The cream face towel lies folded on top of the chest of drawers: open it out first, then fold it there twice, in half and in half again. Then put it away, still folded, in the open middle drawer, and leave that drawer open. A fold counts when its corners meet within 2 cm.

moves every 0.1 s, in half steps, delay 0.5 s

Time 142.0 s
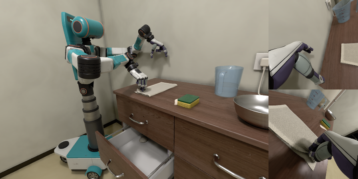C518 R510565452502600499575498433000t515538623i524553621m507553624r492530575l483531566e450517397 L549520515500600500400500507093t515510622i523397619m506395623r491469578l482468570e495511584

Rr500499496l500501498
R499498502r500500496
Rl500501498
Rr500500497
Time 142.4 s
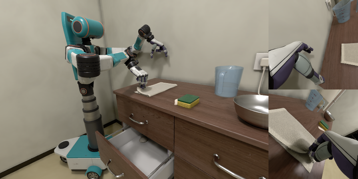C518 R511560451502600499575498433000t515538623i524553621m507553624r492529570l484530561e449515397 L549520515500600500400500507093t515510622i523397619m506395623r491469578l482468570e495511584

Rr500500497
hold
hold
R508484488498502499500
R523462470497506498500
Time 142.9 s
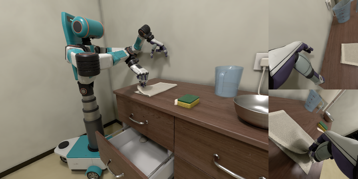C518 R512558450501600499575498433000t515538623i524553621m507553624r492528566l483531558e449514397 L549520515500600500400500507093t515510622i523397619m506395623r491469578l482468570e495511584

R535452456497508498500
R538456451498508496500e495474494
R542468446496508495500
R546480444493510495500
R547494442493510495500
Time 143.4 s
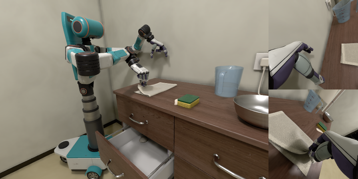C518 R513555449502600498574497433000t515538623i524553621m507553624r492528564l483531556e449513397 L549520515500600500400500507093t515510622i523397619m506395623r491469578l482468570e495511584

R546510444496510495500
R543526445496508495500
R541538451496506495500
R538546456496506495500
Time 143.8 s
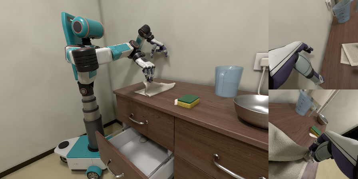C518 R522547437504600495569494428000t515538623i524553621m507553624r492528564l483531556e448509395 L549520515500600500400500507093t515510622i523397619m506395623r491469578l482468570e495511584

R533552459497506498500
R528550463497504498500e505514506
R523540470498502496500e502510504
R515522481499502497500e503504502
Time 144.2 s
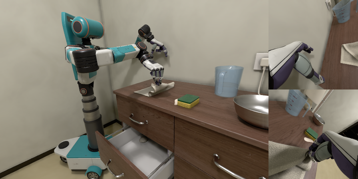C518 R532551424507599492564489424000t515538623i524553621m507553624r492528564l483531556e448510395 L549520515500600500400500507093t515510622i523397619m506395623r491469578l482468570e495511584

R505510493
hold
hold
hold
